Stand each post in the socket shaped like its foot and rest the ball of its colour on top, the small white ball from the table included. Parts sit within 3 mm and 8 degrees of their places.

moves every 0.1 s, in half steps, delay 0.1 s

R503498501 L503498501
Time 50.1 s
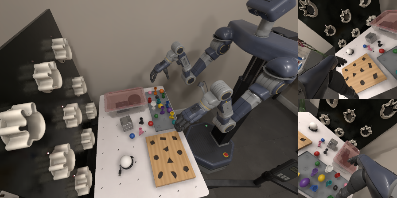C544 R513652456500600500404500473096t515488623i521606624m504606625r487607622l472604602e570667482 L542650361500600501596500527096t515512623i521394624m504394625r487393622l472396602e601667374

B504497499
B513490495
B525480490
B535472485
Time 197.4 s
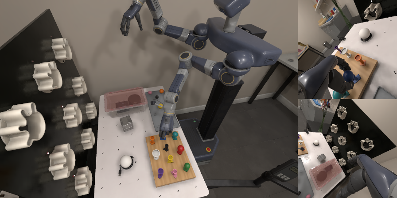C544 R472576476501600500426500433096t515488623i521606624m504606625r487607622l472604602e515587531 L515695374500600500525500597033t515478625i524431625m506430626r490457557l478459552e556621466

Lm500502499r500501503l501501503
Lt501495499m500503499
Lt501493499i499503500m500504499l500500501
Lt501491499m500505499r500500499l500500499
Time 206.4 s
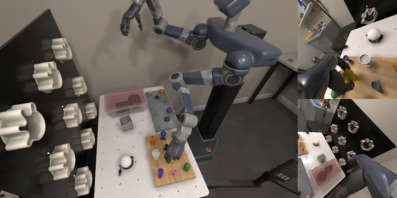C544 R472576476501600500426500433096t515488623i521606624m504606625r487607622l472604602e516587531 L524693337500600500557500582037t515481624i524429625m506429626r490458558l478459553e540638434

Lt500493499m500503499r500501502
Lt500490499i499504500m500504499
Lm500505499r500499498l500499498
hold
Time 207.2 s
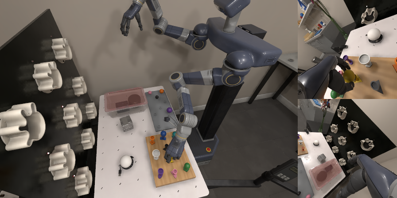C544 R472576476501600500426500433096t515488623i521606624m504606625r487607622l472604602e516587531 L523693337500600500557500582037t515480624i524429626m506429626r490458557l478459552e540638434

L504510501m500502499r500501503
L503510501t501491499i499503500m500504499
L503508501t501490499i499504500r500499499l501499499
L502504499m500505499r500499498
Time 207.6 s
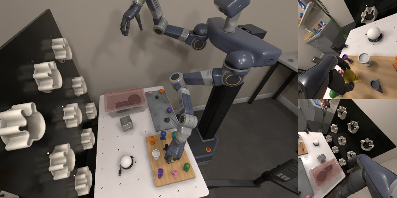C544 R472576476501600500426500433096t515488623i521606624m504606625r487607622l472604602e516587531 L524695337500600500557500582037t515481624i524429625m506429625r490459560l478460554e540640434

Lr500499497l500499498
L502500499t500493499
Lt500494499i500503499m500504499
Lt500496499i500502499m500503499r500500501l501501501
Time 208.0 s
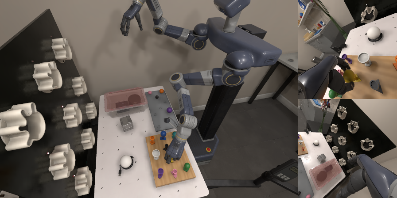C544 R472576476501600500426500433096t515488623i521606624m504606625r487607622l472604602e516587531 L524695337500600500557500582037t515480624i523429626m506429626r490458557l478459552e540640434

Lm500502499r500501503l501501502
Lt500498500i500501500m500501500r500500501l500500501
L503500501t500499500i500500501m500500501r500500499l500499499
Lt500501500i500499500m500499500
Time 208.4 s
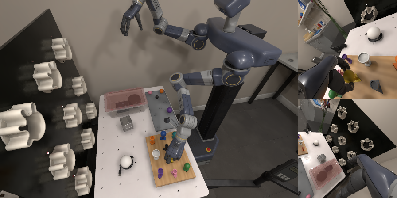C544 R472576476501600500426500433096t515488623i521606624m504606625r487607622l472604602e516587531 L524695337500600500557500582038t515481624i524429625m506428626r490458559l478459553e540640434

Lt500502500i500497500m500497500l500500499
L502492499t500504500i500496500m500496500
L502482499t500507500i500491500m500492500r500500502l500501502e493484498
L501468510t500504500i500493500r500502503l500500503
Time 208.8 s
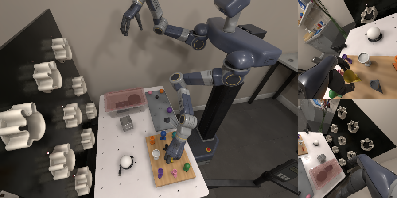C544 R472576476501600500426500433096t515488623i521606624m504606625r487607622l472604602e516587531 L524694337500600500557500582045t515484624i524425626m506425626r490458558l478459552e540640434

L499452532m500496499r500503504l500501503
L496446560r500502504l500500503
L493450584500502500500r500500502e526462578
L489462600r500500502e542458594
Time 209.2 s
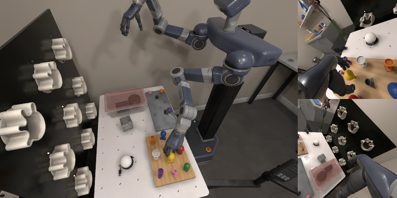C544 R472576476501600500426501433096t515488623i521606624m504606625r487607622l472604602e515587531 L523685346499600500557500582054t515488624i524419626m506419625r490461563l478460556e541634441

L488472604r500500502l501500502
L486480605502502499500r500499503l501501503
L488484604r500499502l500500501
L489488606500502500500l500501501e584464576
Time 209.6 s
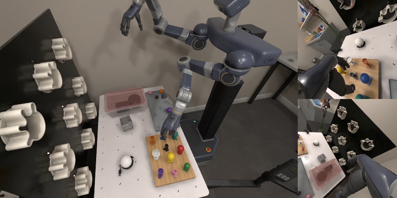C544 R472576476501600500426500433096t515488623i521606624m504606625r487607622l472604602e516587531 L520679369499600500558500581054t515488624i524419626m506419625r490460565l479460559e553626462

L489490608500502500500
L489490608
L489494608502502499500
L488498609502504499500
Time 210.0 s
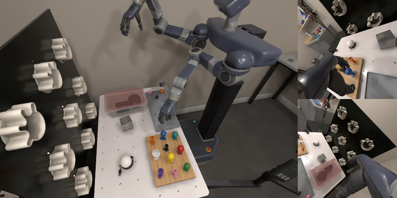C544 R472576476501600500426500433096t515488623i521606624m504606625r487607622l472604602e516587530 L517677393499600500559500581054t515488624i524419626m506419625r490460566l478461559e574620477

L487502607e581492525
L489504606e572500515
L489506606502502499500e568524508
L489508606e558530503
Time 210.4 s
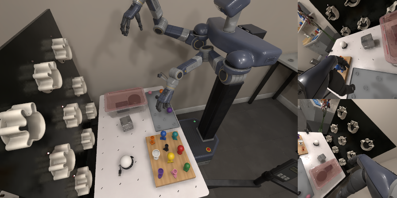C544 R472576476501600500426500433096t515488623i521606624m504606625r487607622l472604602e515587530 L515677417500600500561500580054t515488624i524419626m506419625r490460566l478461559e593618483

L489510606500502500500e546520500
L488514604e533516498
L488518604
L488524604502502499500
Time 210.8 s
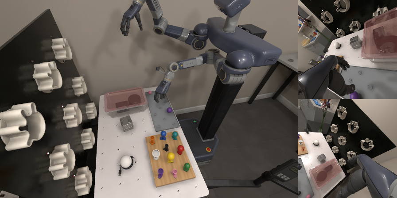C544 R472576476501600500426500433096t515488623i521606624m504606625r487607622l472604602e515587530 L512680440500600500562501579054t515488624i524419626m506419625r490460566l478461559e604624483

L488528602
L488536598503502501500
L489548593
L493556578502502499500
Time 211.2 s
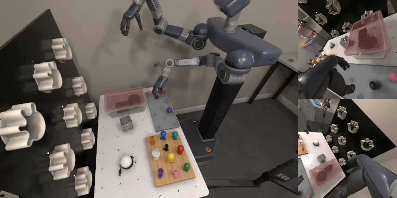C544 R472576476501600500426500433096t515488623i521606624m504606625r487607622l472604602e515587530 L509687463499600500563500578054t515488624i524419626m506419625r490460566l478461559e606630482

L496560556e481526491
L498554534e483520493
L500542515e487516493
L501528504e496510495
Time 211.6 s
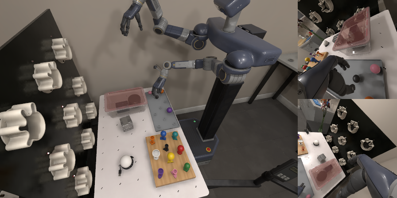C544 R472576476501600500426500433096t515488623i521606624m504606625r487607622l472604602e515587530 L508700474500600500563500578054t515488624i524419626m506419625r490460566l478461559e602636480

L502516499
hold
L502500499
hold
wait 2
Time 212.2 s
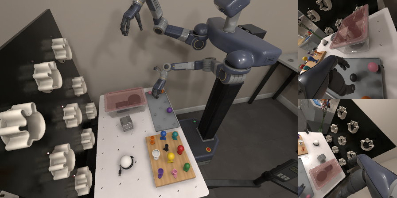C544 R472576476501600500426500433096t515488623i521606624m504606625r487607622l472604602e515587530 L508703474500600501563499578054t515488624i524419626m506419625r490460566l478461559e602637479

L501522497t500495500i500505500m500505500
L501544497
L503544497t500495500i500505500
L504528499t500496500
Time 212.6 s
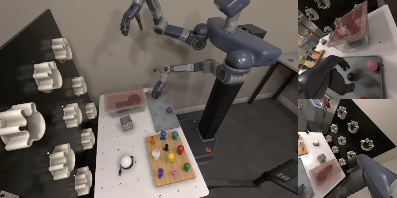C544 R472576476501600500426500433096t515488623i521606624m504606625r487607622l472604602e515587530 L508709474500600501563500578045t515484624i524423626m506424625r490460566l478461559e601640478

L504514499t500499500
Lt500497500i500502500m500502500
L502498499t500501500i500500499m500501500
Lt500501500i500499500
Lt500501500i500499500m500499500
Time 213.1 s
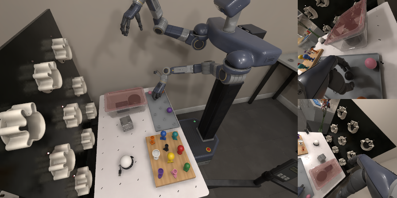C544 R472576476501600500426500433096t515488623i521606624m504606625r487607622l472604602e515587530 L508712474500600501563499578041t515481624i524426625m506425625r490460566l478461559e600642477

hold
Lt500492500i500508500m500504500
Lt500495500i500505500m500510500
Lt500495500i500505500m500505500
Lt500496500i500505500m500505500
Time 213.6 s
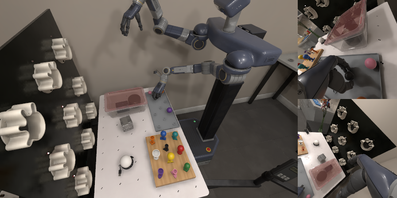C544 R472576476501600500426500433096t515488623i521606624m504606625r487607622l472604602e515587530 L508712474500600501563499578031t515476624i524430625m506431625r490460566l478461559e600642477

hold
Lt500499500i500501500m500501500
Lt500495499i499502499m500502499r500500499l501500499
Lt501491498i499503499m500504499r500500497l501500497
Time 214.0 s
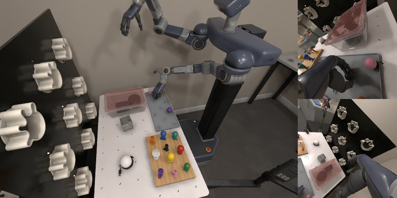C544 R472576476501600500426500433096t515488623i521606624m504606625r487607622l472604602e515587530 L508712474500600501563499578027t515475625i524433626m506433625r490460566l478461559e600642477

L503486497t501492498
L503460495t501492498i500504499m500505499r500500497l501500497e505478511
L504436480i500505499r500500497e513466515
L507420456t500493498r500500497l500500498e519462515
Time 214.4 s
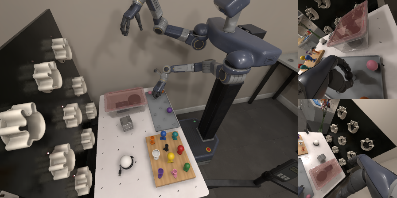C544 R472576476501600500426500433096t515488623i521606624m504606625r487607622l472604602e515587530 L508706474500600501563499577024t515473624i524434625m506434625r490460562l479461556e601640478

L509420434r500500497l500500498e521462514
L512430417e516470512
L512444404498500501500i499503499r500499497l500499498e509476508
L512456396e498478507
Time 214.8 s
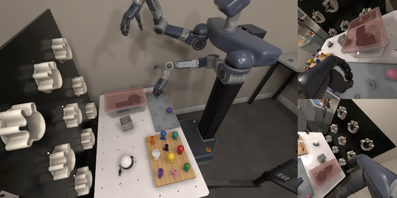C544 R472576476501600500426500433096t515488623i521606624m504606625r487607622l472604602e515587530 L510690458500600501563499577024t515473624i524435625m506434625r491460559l479461554e606632481

L513466393e487478506
L513472393r499499499l500499499
L514476391
L514480391
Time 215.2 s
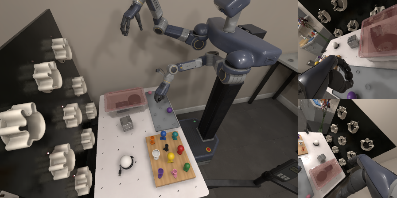C544 R472576476501600500426500433096t515488623i521606624m504606625r487607622l472604602e515587530 L512683435500600501563500577024t515473624i524434625m506434625r490459557l478459552e604628482

L514484389r500499499l500499499e445484498
L513490387e434484495
L511492388
L512496390
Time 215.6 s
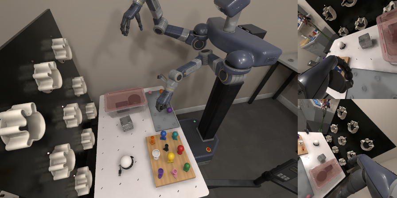C544 R472576476501600500426500433096t515488623i521606624m504606625r487607622l472604602e515587530 L514680411499600501563500578024t515473624i524434625m506434625r490458556l478458551e593625482

L514498389
L513502387
L513504387e404524448
L514508391e407526437
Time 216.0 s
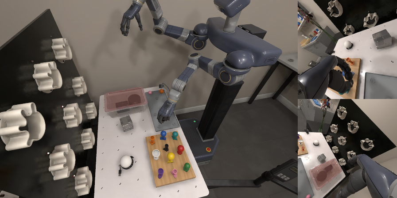C544 R472576476501600500426500433096t515488623i521606624m504606625r487607622l472604602e515587531 L516680387500600500563500578024t515473624i524434625m506434625r490458556l478458551e574628475

L515514393e414532426
L515522393e421538415
L514530404e437536419
L510538426
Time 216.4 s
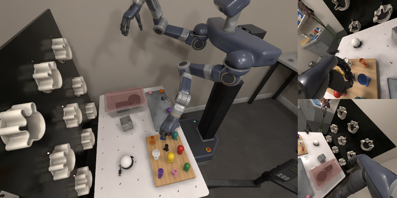C544 R472576476501600500426500433096t515488623i521606624m504606625r487607622l472604602e516587531 L518684364500600501563500577024t515473624i524434625m506434625r490458556l478458551e555634460

L509540453
L507538481
L503526497
L501514502
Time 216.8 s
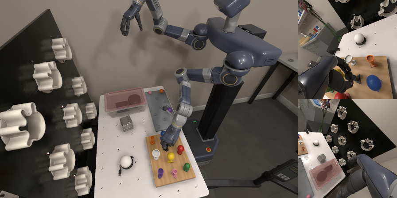C544 R472576476501600500426500433096t515488623i521606624m504606625r487607622l472604602e516587531 L519693355500600501563500577024t515473624i524434625m506434625r490458556l478458551e550641450

hold
L502502499
hold
hold
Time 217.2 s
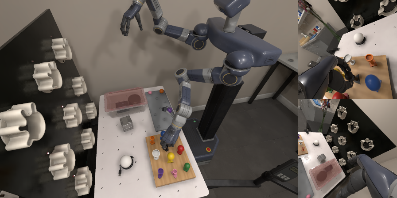C544 R472576476501600500426500433096t515488623i521606624m504606625r487607622l472604602e516587531 L519694356499600500563500577024t515473624i524434625m506434625r490458556l478458551e551642450

hold
L504502499
L504506501
L504508501
L504508501
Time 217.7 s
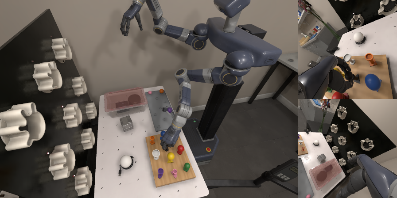C544 R472576476501600500426500433096t515488623i521606624m504606625r487607622l472604602e515587531 L520695356500600500563500577024t515473624i524434625m506434625r490458556l478458551e551643450

L504508499
L502506499
hold
hold
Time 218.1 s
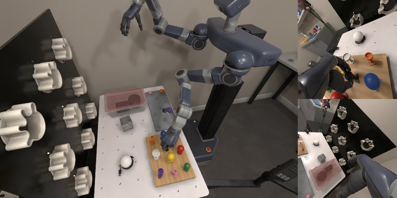C544 R472576476501600500426500433096t515488623i521606624m504606625r487607622l472604602e515587531 L520697355499600500563500577024t515473624i524434625m506434625r490458556l478458551e552644450

hold
L504500501t499496500i500502500m500503499
Lt500499500i500501500m500501500
Lt500501500i500499500m500499500
L502496499t500502500i500497500m500497500
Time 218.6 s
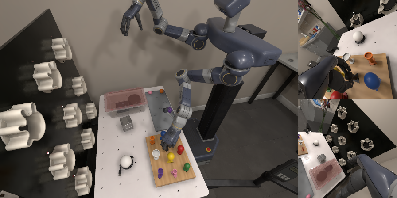C544 R472576476501600500426500433096t515488623i521606624m504606625r487607622l472604602e515587531 L520697356499600500563500577026t515474624i524434625m506434625r490458556l478458551e552644450

L502488499t500503500i500496500m500496500
L501478502t500507500i500492500m500491500r500501502l500501501
L498460520t500507500i500492500m500491500r500501504l501502503
L492446542500502500500i500494500l501502506e505458536
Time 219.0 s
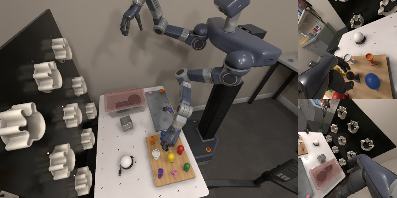C544 R472576476501600500426500433096t515488623i521606624m504606625r487607622l472604602e515587531 L520693356500600500563500578038t515479624i524427625m506427625r490459557l478459552e551643450

L487448567t500503500i500497500r500501506l500501503e524452557
L483456587500502500500l500500502e545452570
L481466600r500500504l500500502e560452573
L479474603500502500500r500500502
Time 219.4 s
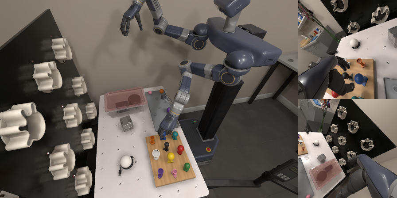C544 R472576476501600500426500433096t515488623i521606624m504606625r487607622l472604602e515587531 L516683372499600500564501577046t515483624i524423625m506422625r490460563l478460556e557633462

L481480602r500500502
L481484602502502499500l500500502
L480488605
L480490605500502500500e571478533
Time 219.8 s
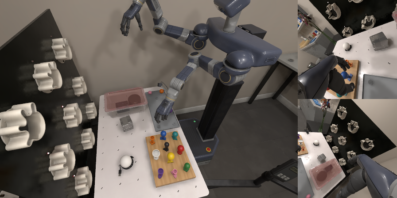C544 R472576476501600500426500433096t515488623i521606624m504606625r487607622l472604602e515587531 L512679395499600500565500576046t515484624i524423625m506422625r490460566l478460559e574626476

L479492603500502500500l501501501e564486524
L479496603502502499500e553496515
L479498601502502499500e545504509
L477500601500502500500e537508505
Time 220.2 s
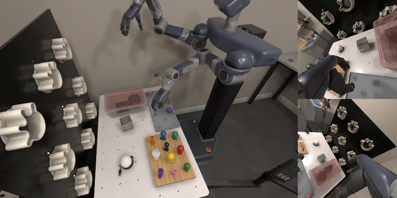C544 R472576476501600500426500433096t515488623i521606624m504606625r487607622l472604602e515587530 L507678418500600500566500575046t515484624i524423625m506422625r490460566l479461560e589623481

L478502603500502500500e530510503
L479504603e521510502
L481508600502502499500e513510500
L481510600502504499500e504508499
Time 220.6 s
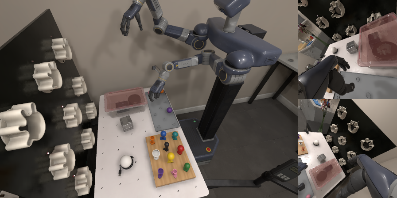C544 R472576476501600500426500433096t515488623i521606624m504606625r487607622l472604602e515587530 L502678441500600500567500574046t515484624i524423625m506422625r490460566l479461560e596625482

L481514602e497510497
L479518603e488512495
L481524600500502500500e479512494
L480528598e472512492
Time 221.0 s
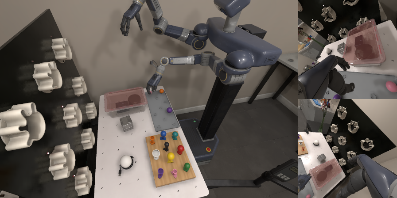C544 R472576476501600500426500433096t515488623i521606624m504606625r487607622l472604602e515587530 L498682464500600500569500573046t515484624i524423625m506422625r490460566l479461560e596627482

L482538596503502501500e464514490
L481548588503502501500e456516486
L486556569e455518485
L491558547
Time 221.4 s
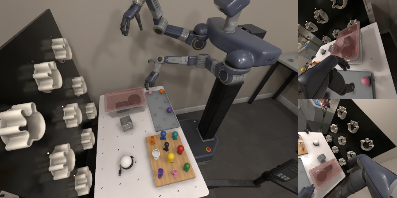C544 R472576476501600500426500433096t515488623i521606624m504606625r487607622l472604602e515587530 L493691484500600500569501572046t515484624i524423625m506422625r490460566l479461560e589631480

L497548524502502499500
L500534508
L503518501
L504508499
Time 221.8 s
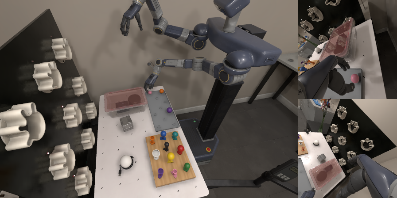C544 R472576476501600500426500433096t515488623i521606624m504606625r487607622l472604602e515587530 L492701489500600500570500571046t515484624i524423625m506422625r490460566l479461560e583635477

hold
hold
hold
L504518499
L503536497
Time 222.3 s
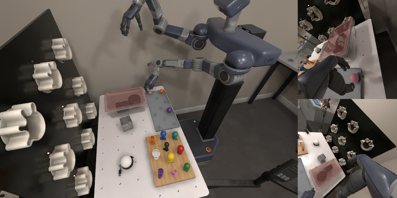C544 R472576476501600500426500433096t515488623i521606624m504606625r487607622l472604602e516587530 L492702489500600500570500571046t515484624i524423625m506422625r490460566l479461560e583635476

L501540497
L501532497
L501522497
L504512499
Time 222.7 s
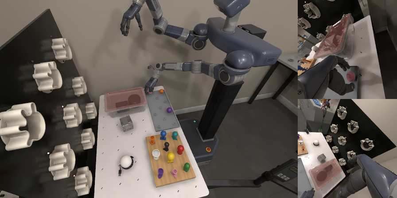C544 R472576476501600500426500433096t515488623i521606624m504606625r487607622l472604602e515587530 L492709489500600500570500571046t515484624i524423625m506422625r490460566l479461560e581639474

L504506499
hold
L501498497
hold
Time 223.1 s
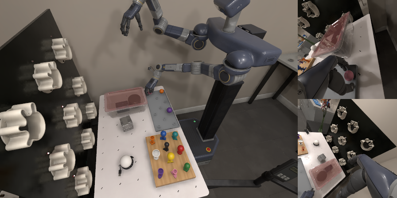C544 R472576476501600500426500433096t515488623i521606624m504606625r487607622l472604602e515587530 L492712489500600500570500571046t515484624i524423625m506422625r490460566l479461560e580640473

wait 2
Lt500495500i500505500m500505500
hold
Lt500495500i500505500m500505500
Lt500496500i500505500m500505500
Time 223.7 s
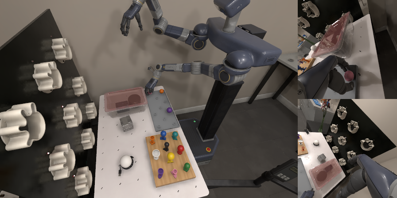C544 R472576476501600500426500433096t515488623i521606624m504606625r487607622l472604602e515587530 L492711489500600500570500571038t515480624i524427625m506427625r490460566l479461560e580640473

Lt500496500i500505500m500505500
Lt500496500i500503500
Lm500502499l500500499
Lt501493498i499503499m500503498r500500497l500500498
